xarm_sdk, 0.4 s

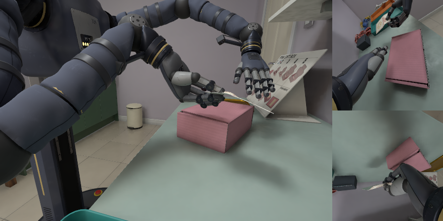R 520 -154 952, 96 -27 -12, 3 49 -87, 2, tips 14 40 123, 21 49 125, 4 66 125, -12 62 121, -29 69 111. L 614 79 918, -7 3 -100, -8 100 3, 30, tips 55 -104 74, 27 -143 97, 4 -153 102, -17 -144 97, -40 -122 87. Base. Camera 496 -507 1011, -22 94 -27, 97 24 1
right.set_servo_cartesian([519.9, -153.6, 952.2, -97.9, 28.4, -109.3])
right.set_gripper_position(17)
right.move_thumb(14.4, 40.3, 123.1)
right.move_index(21.1, 48.6, 125.1)
right.move_middle(4.4, 65.7, 124.5)
right.move_ring(-11.7, 62.0, 121.4)
right.move_little(-28.7, 69.2, 110.6)
left.set_servo_cartesian([614.3, 79.5, 917.6, 178.1, -4.0, -175.5])
left.set_gripper_position(262)
left.move_thumb(55.5, -103.7, 74.2)
left.move_index(26.6, -143.4, 96.5)
left.move_middle(4.1, -153.2, 102.2)
left.move_ring(-17.4, -144.4, 97.4)
left.move_little(-39.6, -121.8, 86.8)
base.move(0.0, 0.0, 0.0)

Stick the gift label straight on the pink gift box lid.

right.set_servo_cartesian([494.5, -104.5, 951.0, -101.5, 33.4, -115.3])
right.set_gripper_position(0)
right.move_thumb(16.4, 45.0, 122.3)
right.move_index(19.9, 43.8, 122.9)
right.move_middle(4.5, 65.8, 124.6)
right.move_little(-28.6, 69.3, 110.5)
left.set_servo_cartesian([614.3, 79.6, 917.6, 178.2, -4.0, -175.5])
left.set_gripper_position(263)
left.move_thumb(56.3, -103.3, 74.6)
left.move_index(26.4, -143.1, 96.7)
left.move_middle(4.1, -153.5, 101.8)
left.move_ring(-17.5, -144.4, 97.4)
left.move_little(-40.3, -123.8, 83.8)
base.move(0.2, 0.0, 0.0)
